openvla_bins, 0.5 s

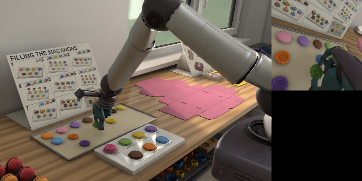R -141 135 1219, -7 94 35, -31 -35 88, 19, tips 17 23 106, 17 71 107, 7 44 65, -9 40 58, -21 40 52. Camera 599, 7 -94 -34

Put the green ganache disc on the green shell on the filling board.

191 147 94 128 128 128 12 128 128 128 128 128 128 128 129 127 127 129 127 128 129 127
